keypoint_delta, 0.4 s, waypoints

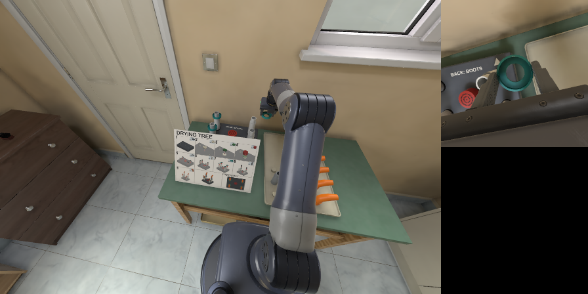R 272 538 692, 7 93 37, 99 0 -17, 56. Base. Head 10 51. Camera 769, 0 77 63, 100 0 0

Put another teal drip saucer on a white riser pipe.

R471500502508499499490500502 B500500500
